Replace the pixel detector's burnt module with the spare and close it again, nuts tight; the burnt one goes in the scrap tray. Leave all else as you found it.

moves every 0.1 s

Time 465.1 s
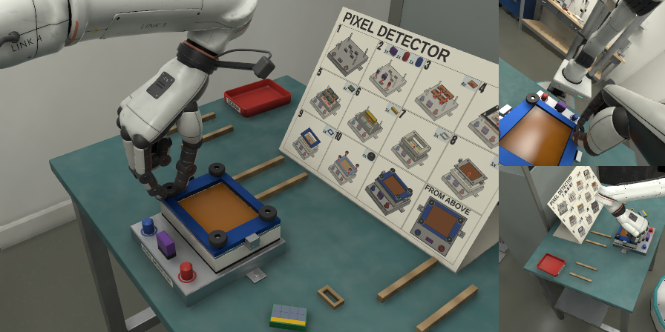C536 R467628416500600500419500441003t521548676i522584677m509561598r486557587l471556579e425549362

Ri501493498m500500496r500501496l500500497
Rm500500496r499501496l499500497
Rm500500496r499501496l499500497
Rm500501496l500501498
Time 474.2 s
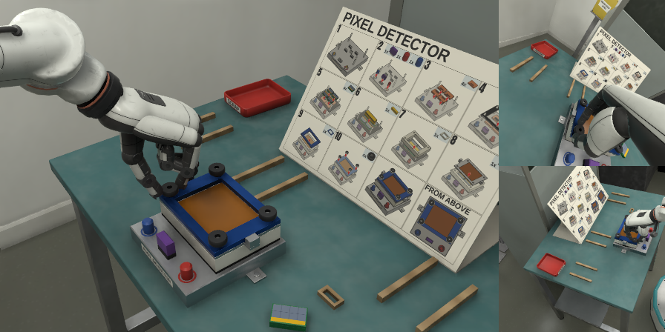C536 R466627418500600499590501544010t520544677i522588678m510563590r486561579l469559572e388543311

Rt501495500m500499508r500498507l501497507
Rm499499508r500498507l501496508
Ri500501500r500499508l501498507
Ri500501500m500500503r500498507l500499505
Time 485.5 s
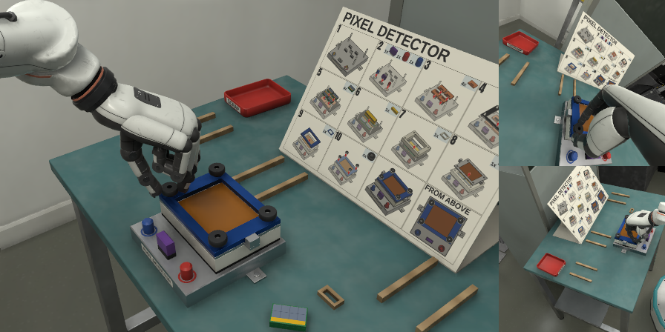C536 R466627417500600498597501526009t521546676i522588678m510565589r486561579l469559573e392542314

R500499499501481500500
R500498499501483500500t499508498i502490497
R500498499501490500500
hold
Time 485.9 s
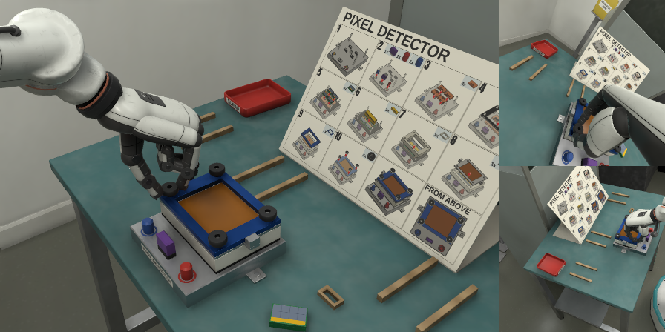C536 R466627417500600498589500545009t521546676i522588678m510565589r486561579l469559573e388543310

hold
R500500499500500500500
R500499500
hold
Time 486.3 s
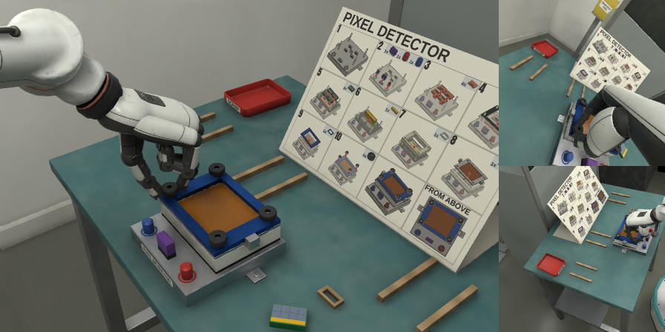C536 R466627417501600498589500545009t521546676i522588678m510565589r486561579l469559573e388543310

R499498499
hold
R500500500
hold
R500499499
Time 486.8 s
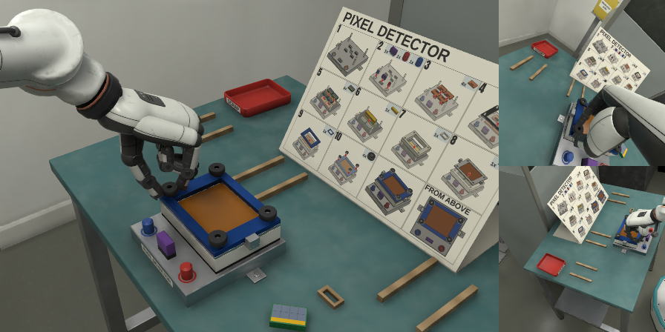C536 R466627417501600498589500545009t520546676i522588678m510565589r486561579l469559573e388543310

hold
hold
hold
hold
hold
hold
Rt502509498i501491497
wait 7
Rt501505499i501494499
Rt500501500i500499500
Rt500499500i500501500
Rt500499500i500501500
Rt500498500i500502500
Rt500498500
hold
Rt501497500m500500503r500497504l500500503
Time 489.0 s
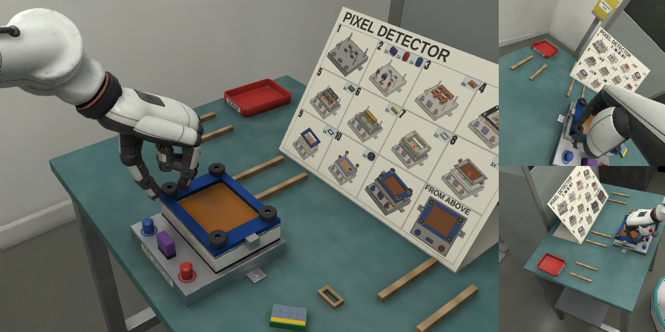C536 R466627417500600498589500545014t521543676i522592678m510565589r486561579l469559573e387543310

Rm500496507r500497509l500499505
Rt500498500m499498511r500497509l502496506
Ri499500500m499499505r500499503l501497506
Rm500500503r500500503l500500504
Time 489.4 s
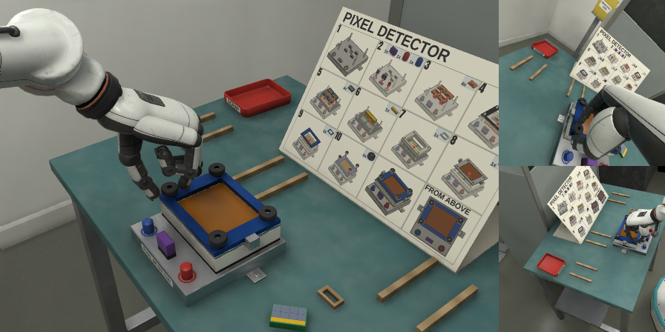C536 R466627417500600498589500545015t521541676i522593678m509562598r486557588l470556580e387543310

Rm500500503r500500503l500501504
Rr500501504l500500503
Rm500500503r500500503
Rm500500503l501499501
Rm500500503
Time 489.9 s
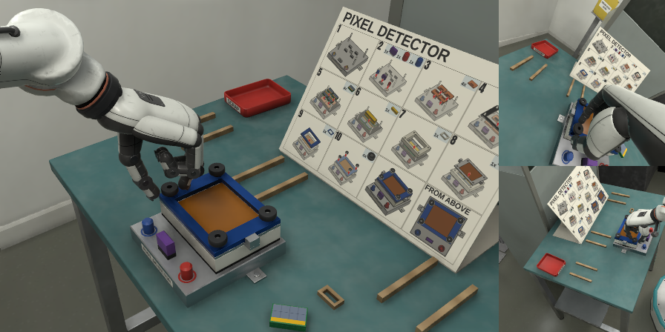C536 R466627417500600498589500545015t521540676i521593678m509561602r486557593l469556584e387543310

Rm499501503
hold
hold
R500500500500503500500m500500501
R500500500500511500500
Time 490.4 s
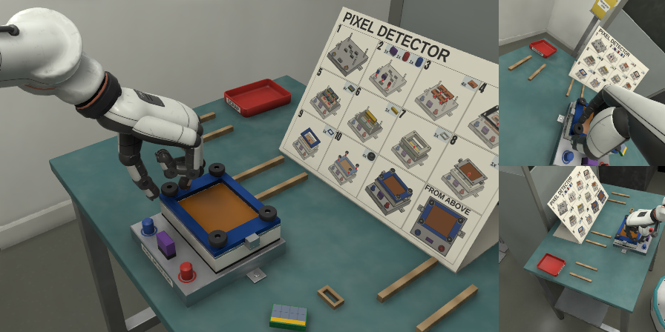C536 R466627417500600498591500541015t521540676i521593678m509561605r486557593l470555584e388543310

R500500500500518500500
R501500500500520500500
R501500500500520500500
R500500500499520500500
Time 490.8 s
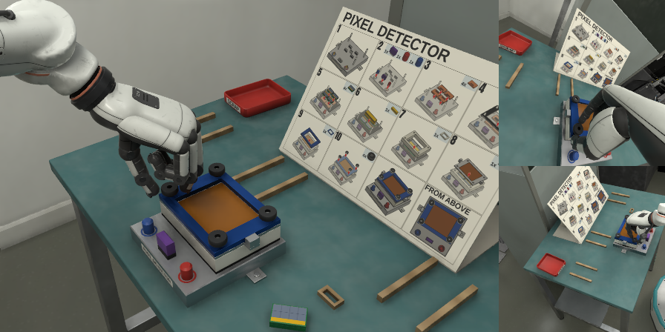C536 R466627417500600499599500512015t521540676i521593678m509561605r486557593l470555584e392542315

R500500500499520500500
R500500501499520500500
R500500500499519501500
R500500500499519501500
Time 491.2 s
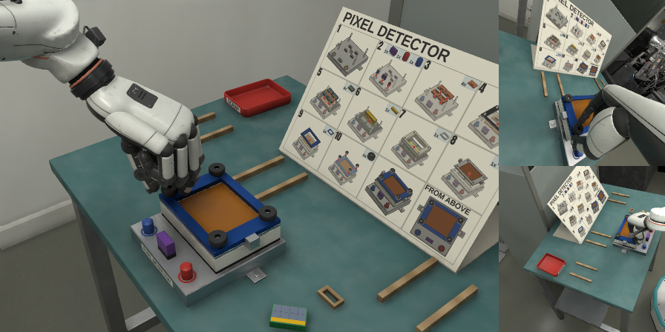C536 R466627417499600499598500482015t521540676i521593678m509561605r486557593l470555584e397540323

R501500500500520500500
R501501500500522500500
R500500500499521501500
R500500500499521501500
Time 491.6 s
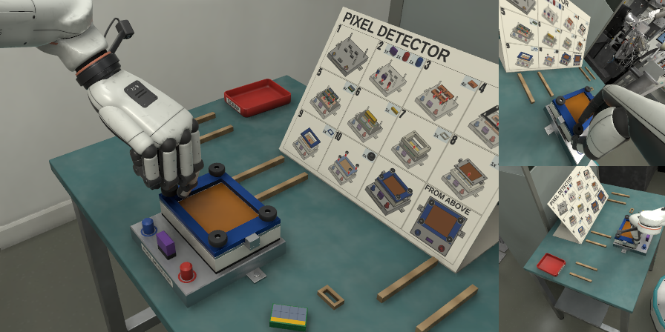C536 R467627417499600500588501452015t521540676i521593678m509561605r486557593l470555584e400540333

R500500500499522500500
R500501500499522500500
R500501500499522501500
R501500499500523501500
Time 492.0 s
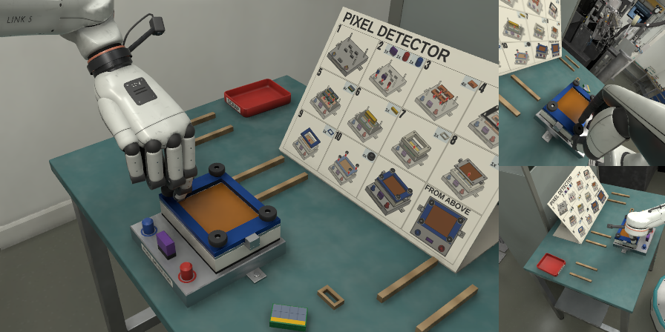C536 R467627417499600500566500425015t521540676i521593678m509561605r486557593l470555584e404541343

R501500499500523501500
R500500499500524501500
R500500499500524501500
R500500499499525501500
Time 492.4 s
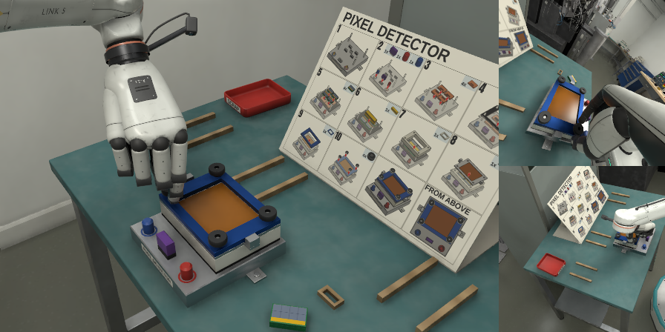C536 R467627417499600501534501406015t521540676i521593678m509561605r486557593l470555584e409543352

R500500499499526501500
R500500499500527500500
R501500498500528500500
R501500498500529501500
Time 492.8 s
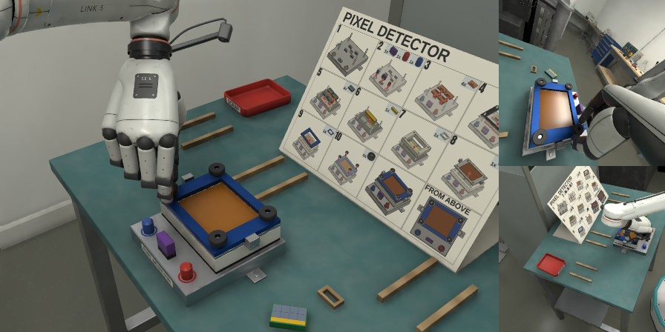C536 R467627417499600500492500400015t521540676i521593678m509561605r486557593l470555584e415545360

R500500499501530501500
R500500499501530501500
R500500498500529501500
R501500498500529500500
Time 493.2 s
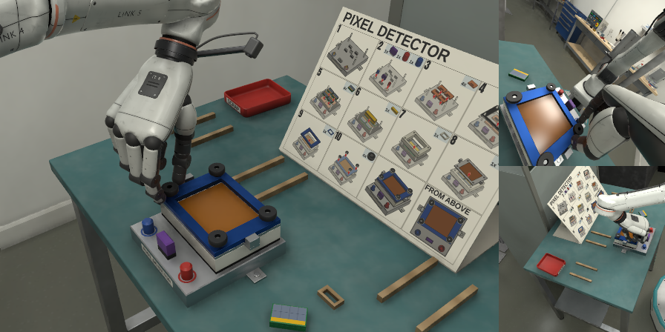C536 R467628417499600501453500412015t521540676i521593678m509561605r486557593l470555584e421548363

R501499499501529500500
R500499498501527501500
R500499498501524501500
R499499499501522500500
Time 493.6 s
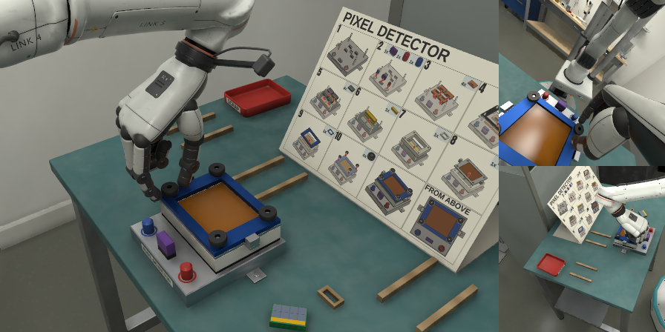C536 R467628416500600501419500442015t521540676i521593678m509561605r486557593l470555584e425549362

R499499499501521500500
R500499498501512500500
R500499498501504500500
hold
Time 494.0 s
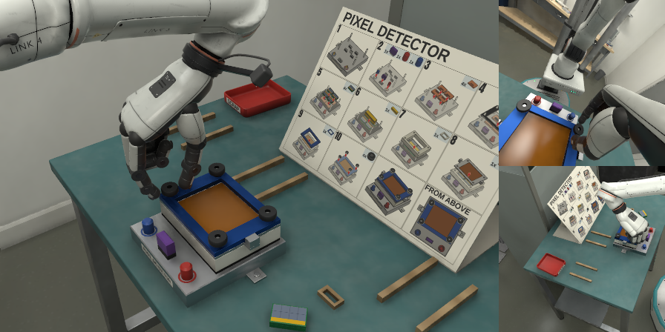C536 R466627416500600501411501455015t521540676i521593678m509561605r486557593l470555584e426548360

hold
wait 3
Rt500505500i500494500
hold
Ri501493500
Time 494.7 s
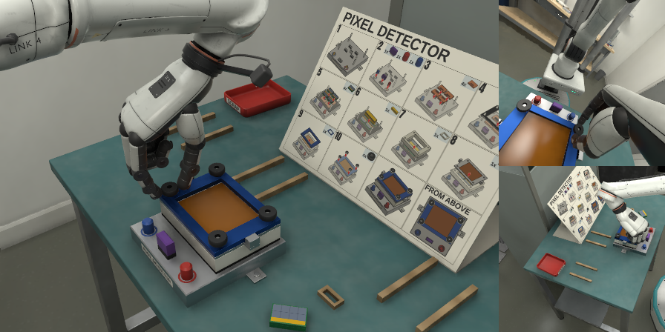C536 R466627416500600501411501455010t521544677i522589679m509561605r486557593l470555584e425548360

Rt500500499i500497499
Rt500504499i501494498m500500499r500500499l500500499
Rt501508498i502491497m500500495r500500496l500500496
Rt501510498i502489497l501500496
Rm500500495r500500496l501501496
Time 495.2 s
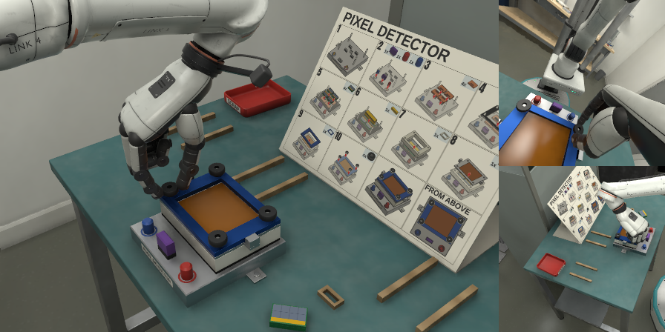C536 R466628416500600501411501455009t521544676i523587678m509562601r486557590l470555581e425548360

Rm500500496r500500496l501501496
Rm500500496r500500496
Rm500500496r500501496l500501497
Rm500500496r499501496l500501497
